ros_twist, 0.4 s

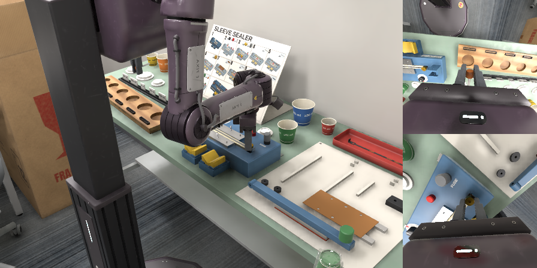R 323 -158 82, 0 -1 -100, -76 -65 1, 21. L 249 295 230, 0 0 -100, 5 100 0, 17. Base. Camera -479 -870 779, 56 65 -52, 73 -68 -6

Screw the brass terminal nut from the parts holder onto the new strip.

right_twist: {linear: {x: 0.002, y: 0.003, z: -0.001}, angular: {x: 0.00, y: 0.00, z: -0.62}}
right_gripper: {position: 0.000}
left_twist: {linear: {x: 0.000, y: 0.000, z: 0.000}, angular: {x: 0.00, y: 0.00, z: 0.00}}
left_gripper: {position: 0.000}
cmd_vel: {linear: {x: 0.000, y: 0.000}, angular: {z: 0.000}}
